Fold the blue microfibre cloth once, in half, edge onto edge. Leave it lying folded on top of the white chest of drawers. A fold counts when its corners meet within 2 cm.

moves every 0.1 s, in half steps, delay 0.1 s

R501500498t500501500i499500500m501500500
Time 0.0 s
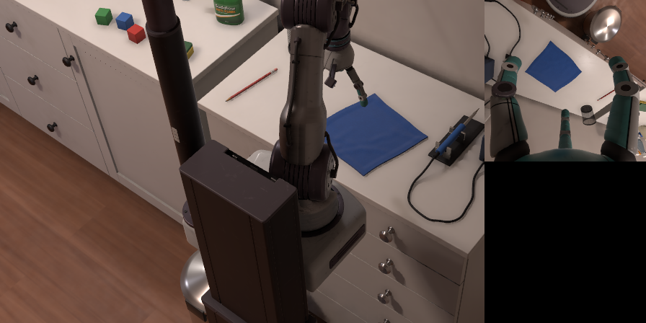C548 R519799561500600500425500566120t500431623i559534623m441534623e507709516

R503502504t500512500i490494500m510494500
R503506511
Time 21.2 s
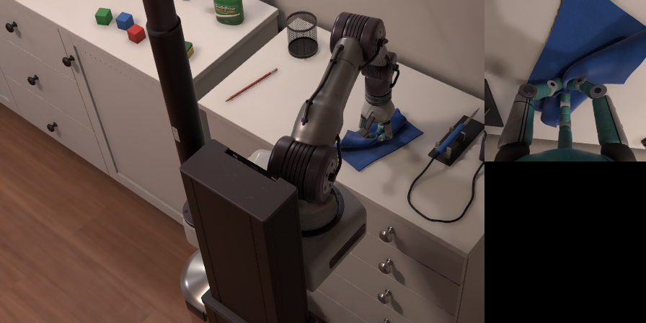C548 R543859582500600500445500583004t500491620i507504620m492504620e529756550

R501476498
R502474496
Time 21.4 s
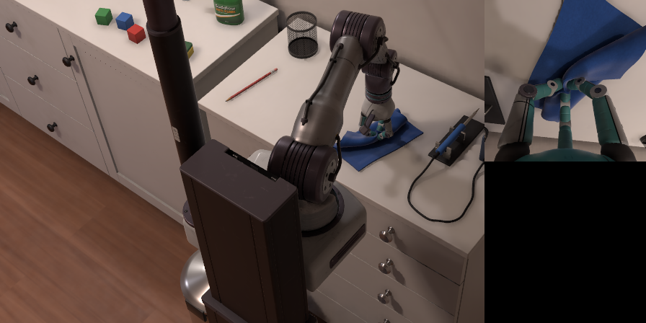C548 R543857582500600500445500583004t500491620i507504620m492504620e528754549

R503478495
R505484496
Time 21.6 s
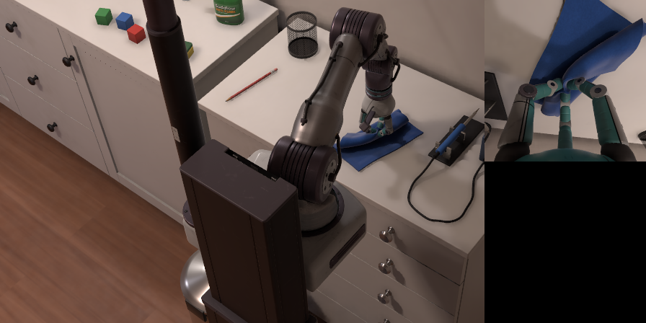C548 R543854581500600500445500583004t500491620i507504620m492504620e528752549

R506498494
R505512491
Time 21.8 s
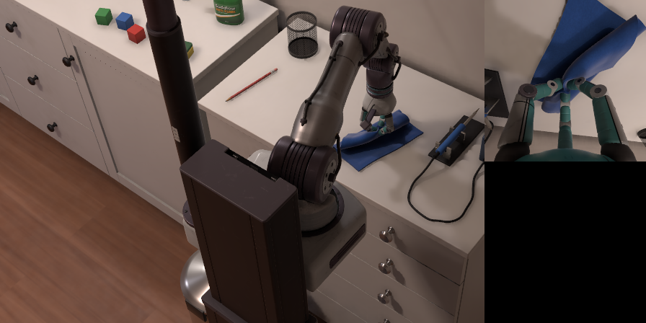C548 R544854581500600500445500583004t500491620i507504620m492504620e529752548

R503520490
R503522490
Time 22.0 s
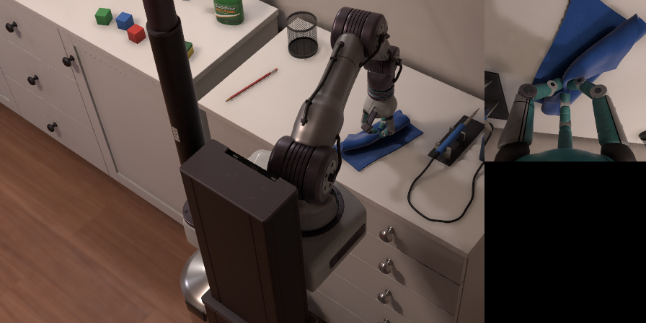C548 R544856580500600500445500583004t500491620i507504620m492504620e529754549

R503518495
R502512496
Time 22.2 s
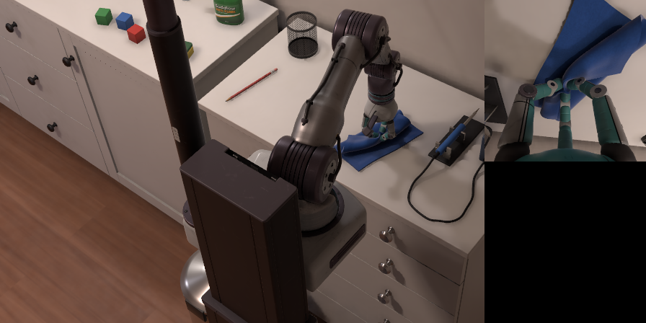C548 R545859580500600500445500583004t500491620i507504620m492504620e530755549

R501506498
hold
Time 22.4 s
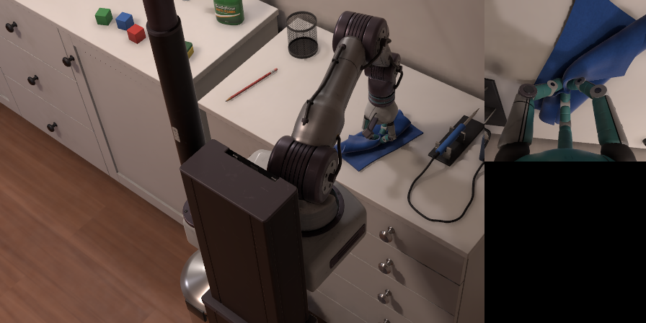C548 R545859580500600500445500583004t500491620i507504620m492504620e530756549

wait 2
Rt500513493i482490486m518490487
Rt500498499i498499497m502499497
Rt500479503i518510503m483510503
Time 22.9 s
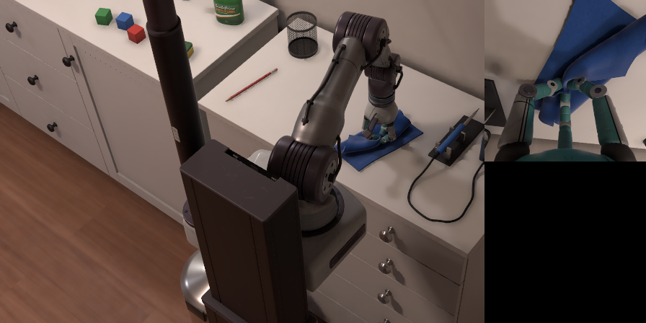C548 R545860580500600500445500583005t500490620i507504620m492505620e530756549

Rt500475503i524514503m476514503
Rt500476503i524514503m477514503
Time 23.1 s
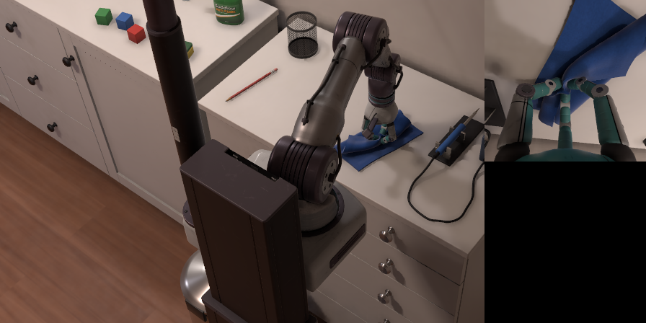C548 R545860580500600500445500583024t500479622i514508621m485509621e530756549

Rt500489501i513508501m487507501
Rm495503500
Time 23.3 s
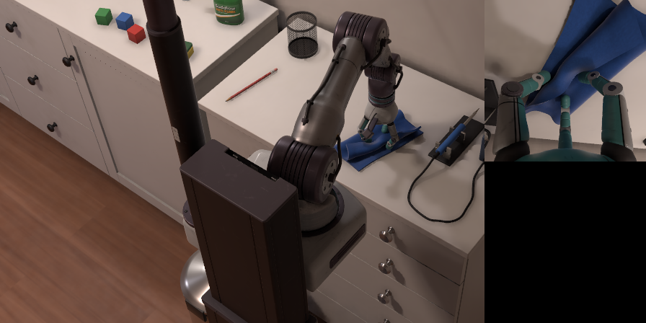C548 R545860580500600500445500583056t500464623i529517623m470517623e530756549

Ri501501500
hold
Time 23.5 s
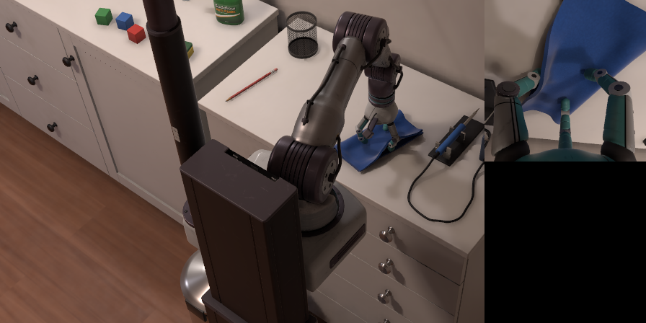C548 R545859580500600500445500583060t500463624i532518623m468518623e530756549

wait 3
R504496493t500489500i510506500m490506500
R507492488t500477500i521512500m480512500
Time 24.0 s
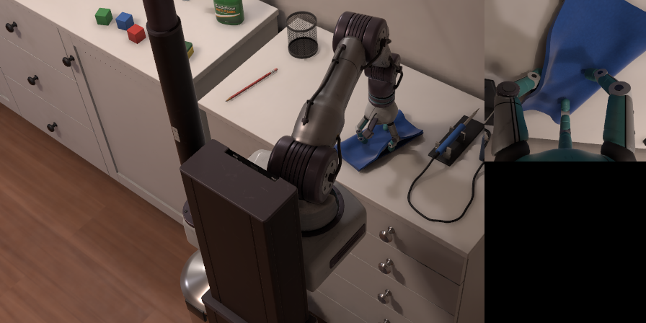C548 R545859580500600500445500583061t500462624i532518623m468519623e530756549

R508490484t500471499i523514500m477513500
R509488482t500480499i519511499m482510499
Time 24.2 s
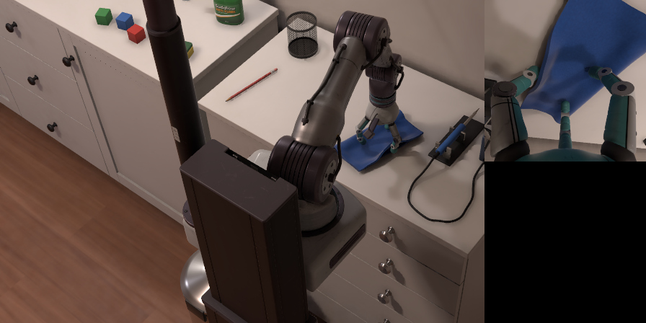C548 R546859579500600500445500583092t500446624i545526624m455526624e531754548

R508486484m490506499
R506482489t500497500
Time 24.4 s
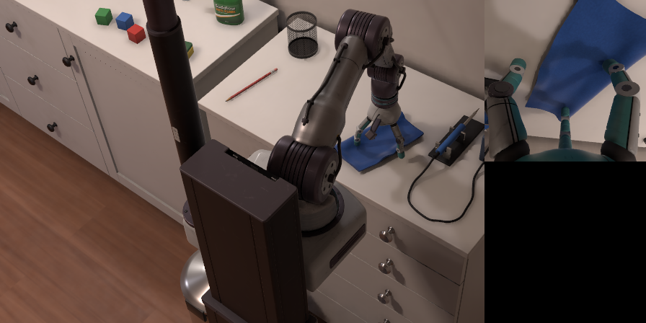C548 R547857577500600500445500583120t500433623i557533624m443533623e531753547

R502474492
R499464493
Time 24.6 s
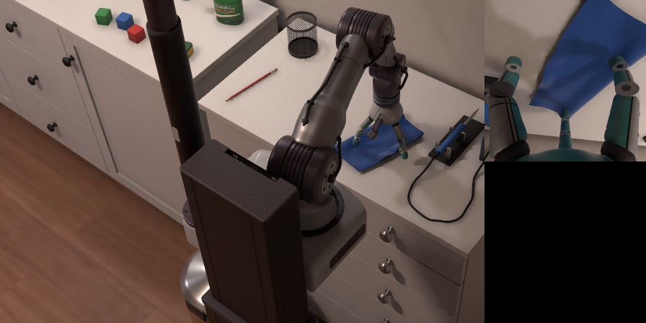C548 R547855576500600500445500583120t500431623i560534623m441534623e531751546

R495454493
R491444491
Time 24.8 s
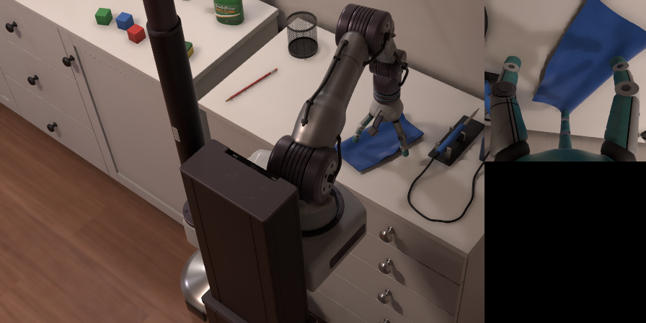C548 R547851576500600500445500583120t500431623i560535623m440534623e531746545

R489434483
R487428473
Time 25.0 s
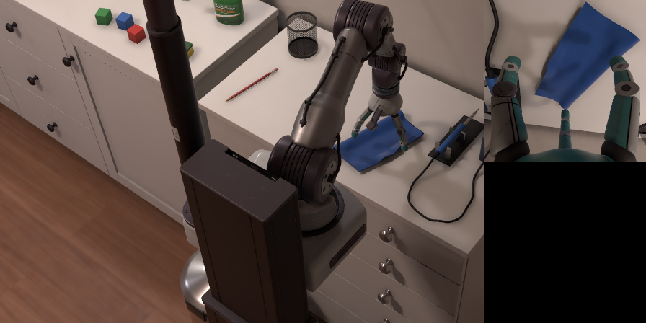C548 R546845575500600500445500583120t500431623i560535623m440534623e529740543

R485426465
R486426458
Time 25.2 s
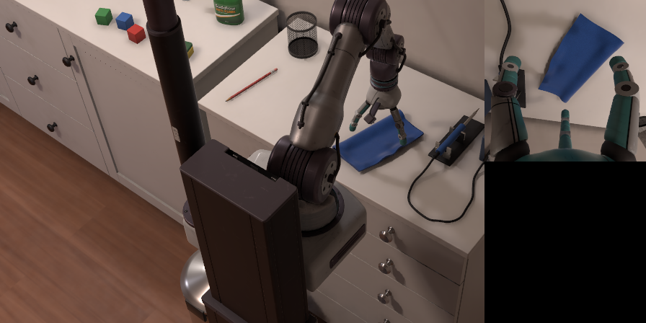C548 R544837572500600500445500583120t500431623i560535623m440534623e527733539

R484430458
R485440460
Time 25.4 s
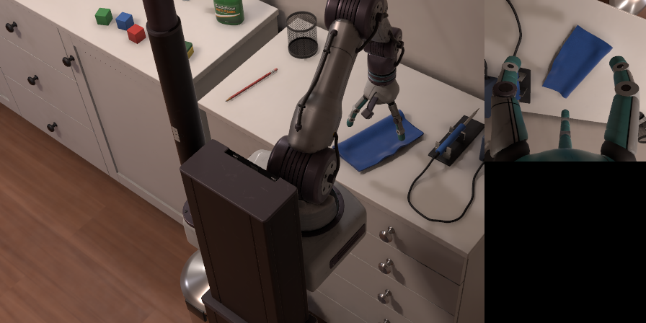C548 R543829567501600501445500583120t500431623i560535623m440534623e525726534

R488456467
R494470477
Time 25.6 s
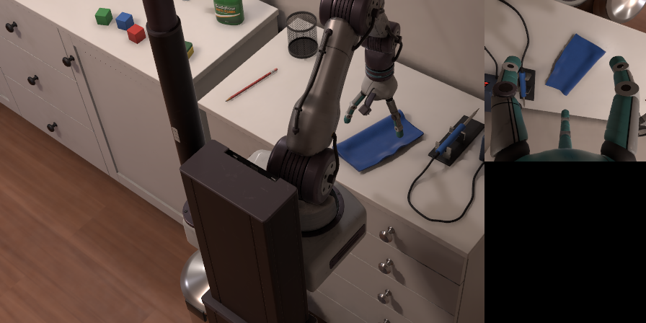C548 R541823563501600501445500583120t500431623i560535623m440534623e523721530

R498484487
hold
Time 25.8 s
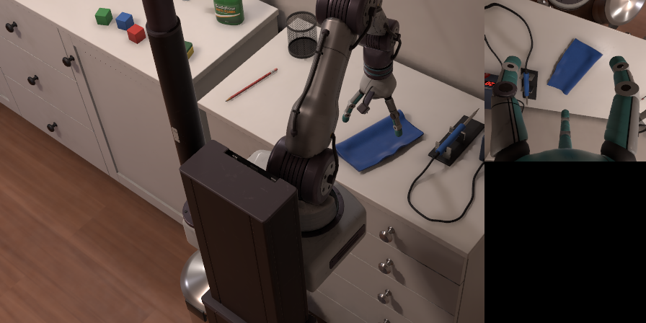C548 R540820562500600501445500583120t500431623i560535623m440534623e522720528

hold
R501500498
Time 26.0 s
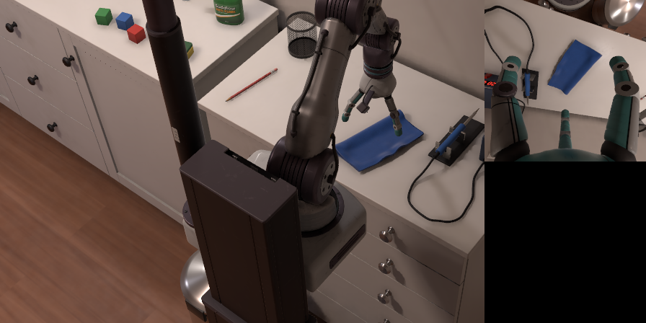C548 R540820561500600500445500583120t500431623i560535623m440534623e522720528

hold
hold
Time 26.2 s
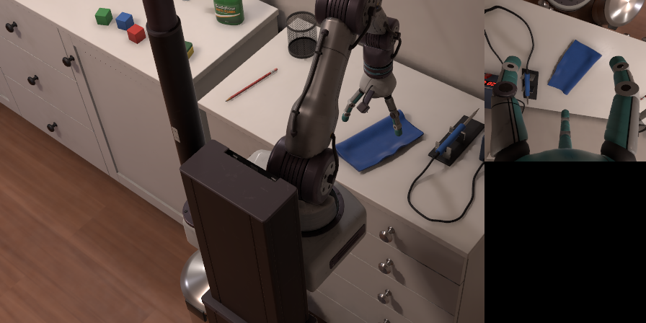C548 R540820561500600500445500583120t500431623i560535623m440534623e522720528

hold
hold
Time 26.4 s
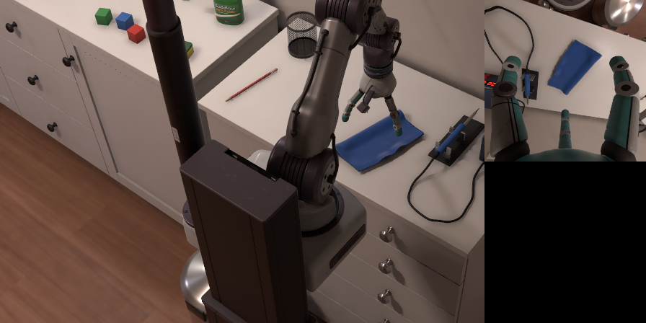C548 R540820561500600500445500583120t500431623i560535623m440534623e522720528

hold
hold
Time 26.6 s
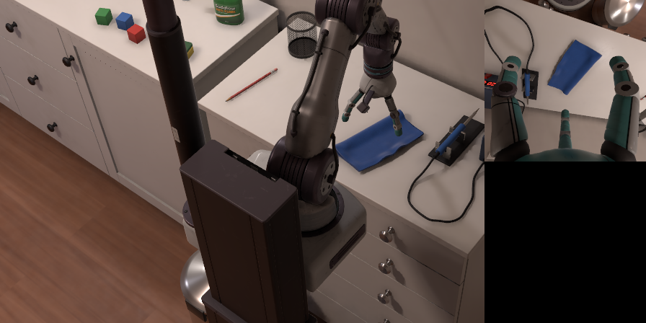C548 R540820561500600500445500583120t500431623i560535623m440534623e522720528

hold
hold
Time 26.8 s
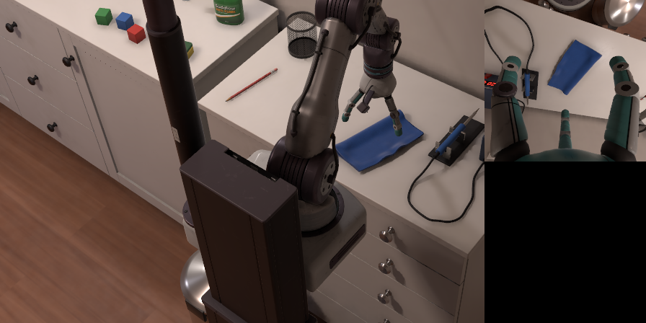C548 R540820561500600500445500583120t500431623i560535623m440534623e522720528

done
